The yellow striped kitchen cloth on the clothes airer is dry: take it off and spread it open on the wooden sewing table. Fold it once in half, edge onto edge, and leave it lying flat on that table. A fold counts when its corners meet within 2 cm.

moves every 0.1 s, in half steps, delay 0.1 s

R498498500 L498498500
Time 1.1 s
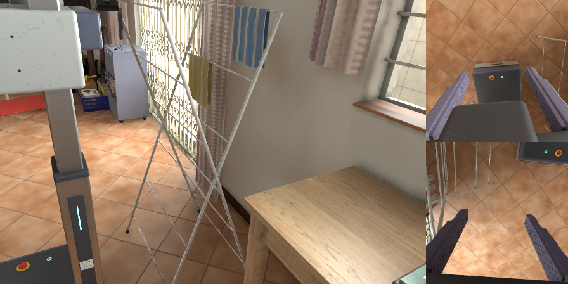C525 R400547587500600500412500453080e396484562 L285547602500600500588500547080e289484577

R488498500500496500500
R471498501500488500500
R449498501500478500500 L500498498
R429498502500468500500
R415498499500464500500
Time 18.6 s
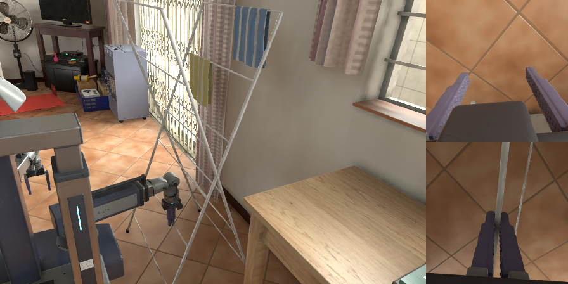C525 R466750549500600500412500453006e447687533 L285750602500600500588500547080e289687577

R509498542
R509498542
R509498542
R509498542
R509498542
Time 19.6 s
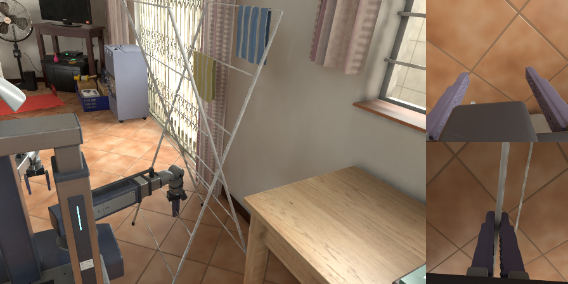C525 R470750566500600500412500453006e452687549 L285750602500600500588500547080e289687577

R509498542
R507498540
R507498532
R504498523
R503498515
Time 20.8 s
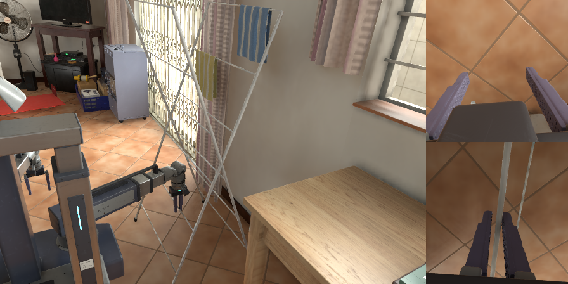C525 R472750574500600500412500453023e454687556 L285750602500600500588500547080e289687577

R498498500500498500533
hold
hold
R500498500
hold
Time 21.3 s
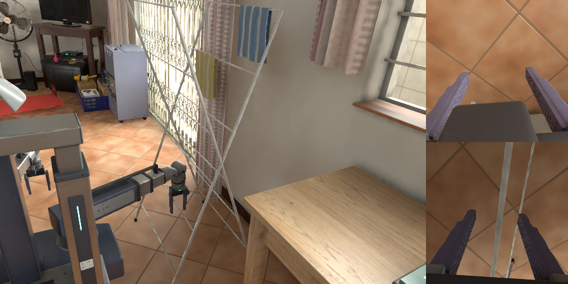C525 R472750574500600500412500453060e454687556 L285750602500600500588500547080e289687577

hold
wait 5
R486498522511500506500
R471494550524500512500
R453486581539500521500
R442472601550500527500
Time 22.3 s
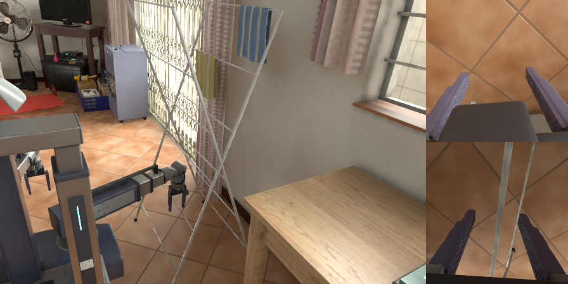C525 R467750583492599514412500453060e454688556 L285750602500600500588500547080e289688577

R435456606558500530500
R433438602560498531500
R432424586559496533500
R433410568559496533500
R432396543559496533500
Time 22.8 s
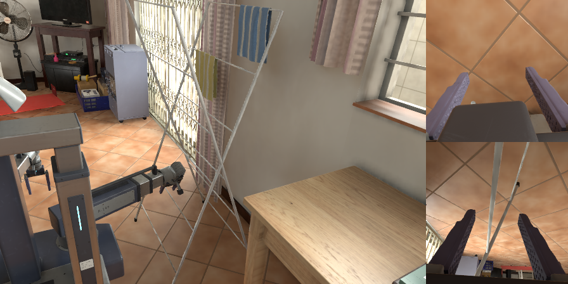C525 R451735605468576556413500451060e453687552 L285750602500600500588500547080e289687577

R431386522559494533472
R432376504559492535500
R437368491559490535500
R443360476557490536500
R451356467557490536500
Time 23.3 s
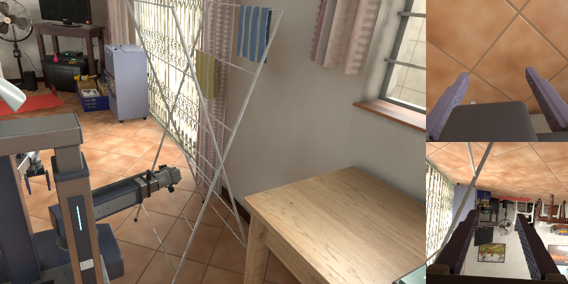C525 R435707607448530580416500445044e449687540 L285750602500600500588500547080e289687577

R465352457556492538500
R476356453555494536500
R491380456545496530500
R500408465534496524500
R504446478
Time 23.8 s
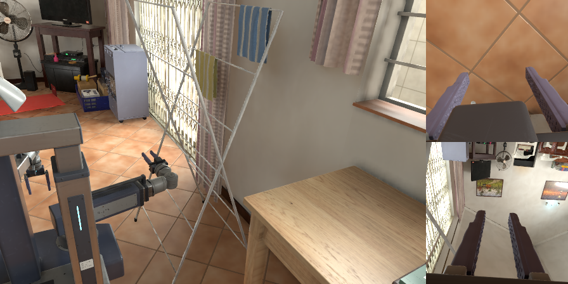C525 R430678597442484580419500442032e446687531 L285750602500600500588500547080e289687577

R502474490509498506500
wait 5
R498498500
hold
hold
R498496500 L498496500
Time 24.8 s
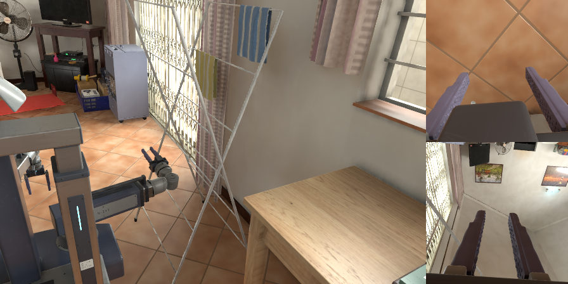C525 R431675596442479579419500441032e447687531 L285750602500600500588500547080e289687577

R498492500 L498492500
R498484500e498486500 L500484500e500486500
R500476500e500478500 L500476500e500478500
R500466500e500468500 L500468500e500468500
R500458500e500462500 L500460500e500462500
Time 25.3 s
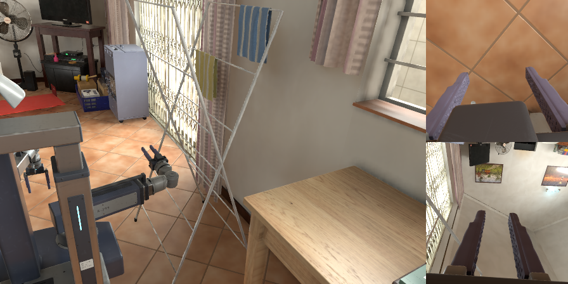C525 R431671596442479579419500441032e447683531 L285746602500600500588500547080e289683577

R498452500e498456500 L500452500e500456500
R498446500e498452500 L500446500e500452500
R498438500e498450500 L500440500e500450500
R500436500e498450500 L500436500e500450500
R500438500e498452500 L498436500e500452500
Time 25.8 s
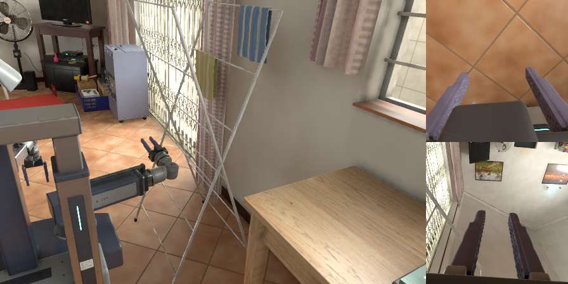C525 R430658596442478579419500441032e447672531 L285734602500600500588500547080e289672577

R500440498e498452500 L498434500e500452500
R498444498e498452498 L498436500e500452498
R498446500e498452498 L500438500e500452498
R498444500e498452500 L500436498e500452498
R500442500e500452500 L500436498e500452498
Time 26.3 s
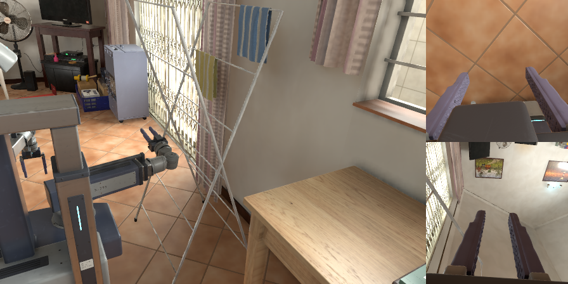C525 R430645596442478579419500441032e446659531 L285722602500600500588500547080e289659577

R500442500e500452500 L500436500e500452500
R500444500e498452500 L500436500e500452500
R498446500e498452500 L500438500e500452500
R498446500e498452500 L498438500e500452500
R498444500e498452500 L498436500e500452500
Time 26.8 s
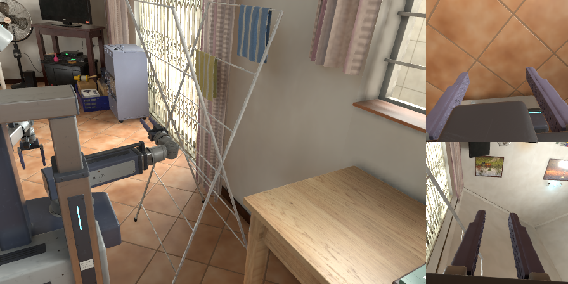C525 R431633596442478579419500441032e447647531 L285709602500600500588500547080e289647577

R498442500e498452500 L498436500e500452500
R498442498e498452500 L500436500e500452500
R500444498e498452500 L500436500e500452500
R500444500e500452500 L500436500e500452500
R500444500e500452500 L500436500e500452500
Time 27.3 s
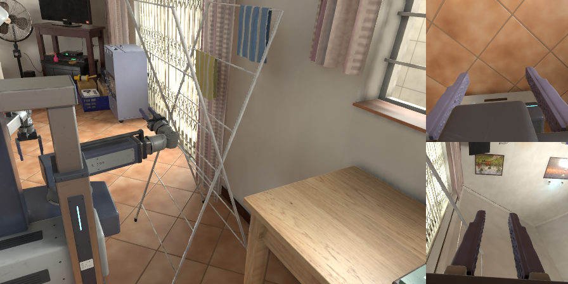C525 R431620596442477579419500441032e447634531 L285697602500600500588500547080e289634577

R498444500e498450500 L500436500e500450500
R498442500e498452500 L498436500e500452500
R498444500e498452500 L498438500e500452500
R498444500e498452500 L498436500e500452500
R498444498e498450498 L500436500e500450500
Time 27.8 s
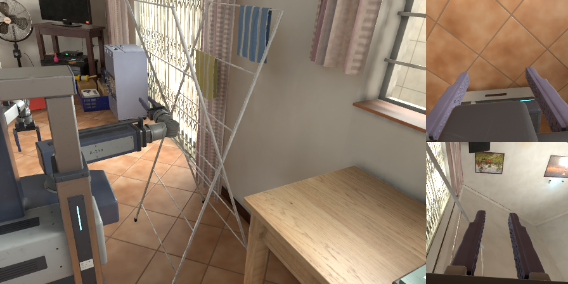C525 R431608596442477579419500441032e447622531 L285684602500600500588500547080e289622577

R498442500e498450500 L500436500e500450500
R500442500e500452500 L500436500e500452500
R500446500e500452500 L498438500e500452500
R498446498e498452498 L498438500e500452500
R498446500e498452498 L498440498e500452498
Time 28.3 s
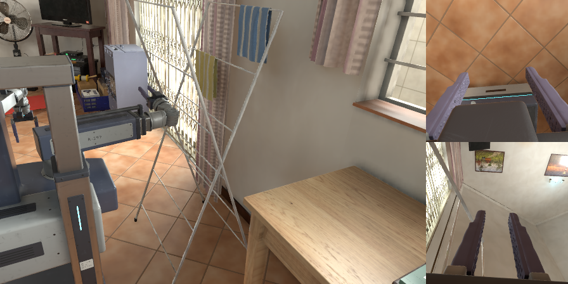C525 R431595596442478579419500441032e447609531 L285672602500600500588500547080e289609577

R498450500e498452500 L500444498e500452498
R498458500e500454498 L500452500e500454500
R498468498e500464498 L500464500e500464500
R498478500e500478500 L498476500e500478500
R500486500e500488500 L498488500e500488500
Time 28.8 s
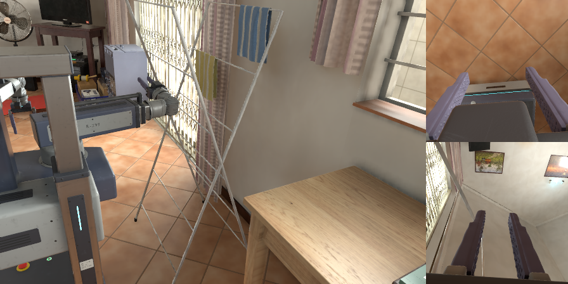C525 R431586596442479579419500441032e447599531 L285662602500600500588500547080e289599577

hold
hold
R498498500
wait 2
R516498511500502500500
R539498523
R566498538500504500500
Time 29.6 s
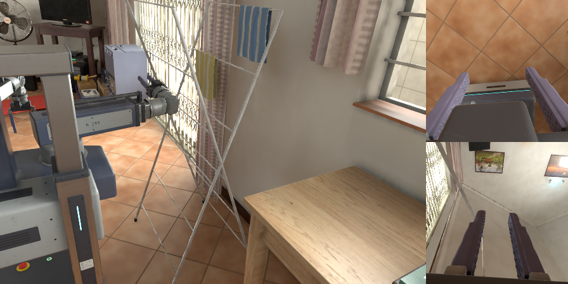C525 R433586597443479579419500442032e450599533 L285661602500600500588500547080e289599577

R585498547500506500500
R596498553500508500500
R598498554500508500500
R599498552500508500500
R599498548500506500500
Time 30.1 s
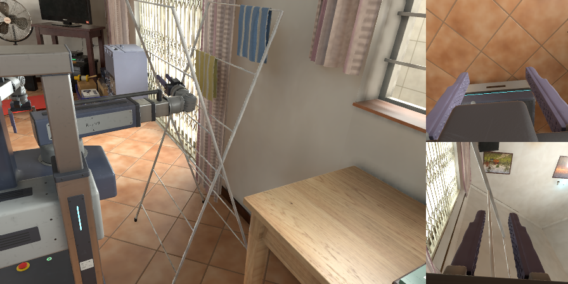C525 R454586609447479582416500446032e469599544 L285661602500600500588500547080e289599577

R600496544500506500500
R600496544500506500500
R601496540500508500500
R601498538500508500500
R598496533500506500500
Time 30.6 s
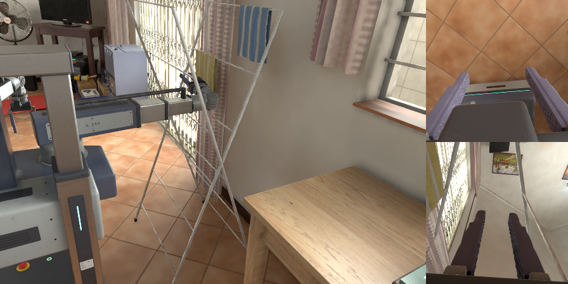C525 R479586620451479585413500450032e491599554 L285661602500600500588500547080e289599577

R588496530500504500500
R566496520500504500500
R541496511
R518496503
hold
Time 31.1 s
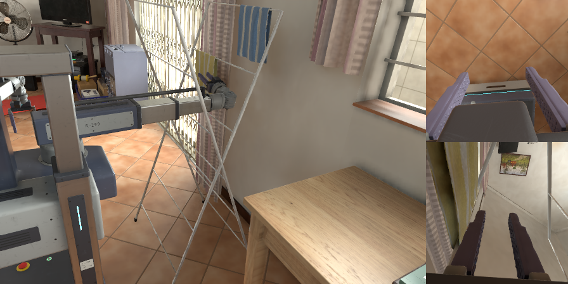C525 R497586626454479586412500453032e504599558 L285661602500600500588500547080e289599577

hold
hold
hold
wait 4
R509504495496500497500
R521514494492500497500
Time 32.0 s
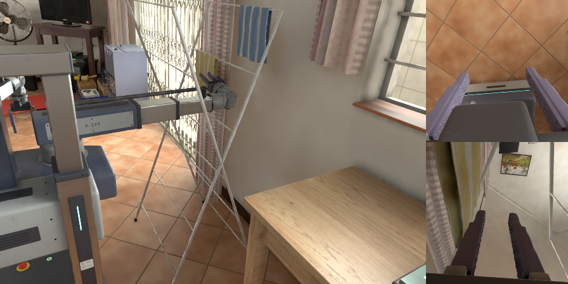C525 R497586625454480586412500453032e505599558 L285661602500600500588500547080e289599577

R537530498487500494500
R542544505481500491500
R537558510476500486500
R527566509472500485500
R515560507474500485500
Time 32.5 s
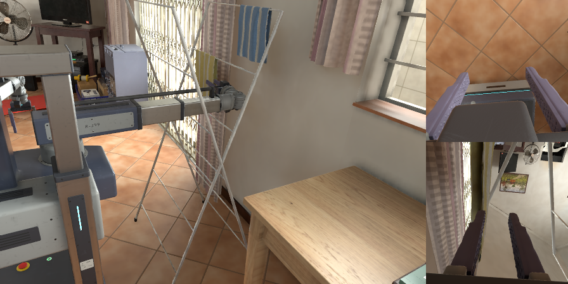C525 R506598627453498588412500453032e514599559 L285661602500600500588500547080e289599577

R508546501480500488500
R500526500
R498510500494500497500
R498500500
hold
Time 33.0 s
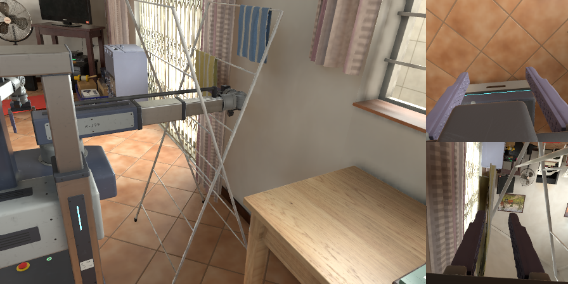C525 R508605627453509588412500453032e515599559 L285661602500600500588500547080e289599577

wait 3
R498506500e500510500 L500508500e500510500
R498524500e500526500 L500526500e500526500
R498542500e500542500 L500544500e500542500
R498552500e500550500 L498554500e500550500
R498550500e500550500 L498554500e500550500
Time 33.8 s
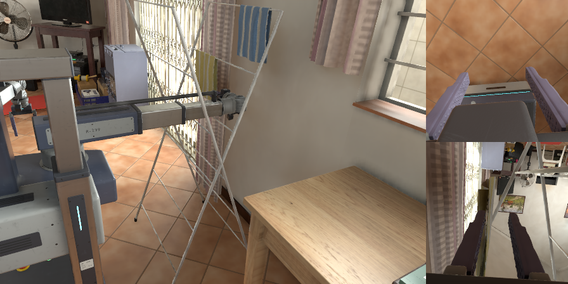C525 R507612627453509588412500453032e515606559 L285668602500600500588500547080e289606577

R498542500e500548500 L498546500e500548500
R498528500e500534500 L498532500e500534500
hold
hold
R498494498
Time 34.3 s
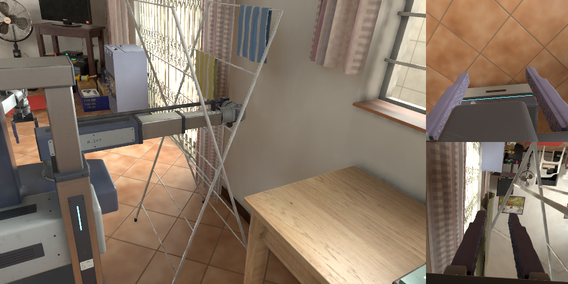C525 R507619627453509588412500453032e515613559 L285675602500600500588500547080e289613577

hold
hold
R497500506
R496502511498500500500
R494504521496500499500
R492504525
